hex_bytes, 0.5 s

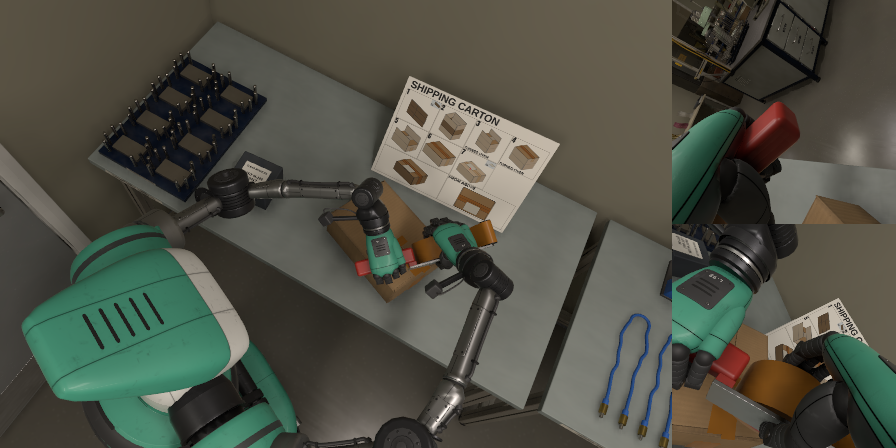R 300 1027 418, 0 98 18, -33 -17 93, 48, tips 16 16 124, 22 79 126, 4 79 125, -12 78 121, -27 76 109. L 199 1114 378, 29 95 -13, -14 18 97, 48, tips -6 25 113, 21 -38 66, 6 -37 67, -9 -30 66, -19 -32 90. Base. Camera 2122, 7 91 42, 100 -8 0

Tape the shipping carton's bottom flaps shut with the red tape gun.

83981682D80080080071E80A65286980892483680287F81C7FA8558137FC8518008008008008008008007CF800800800800800800800800800800800800800800800800800800
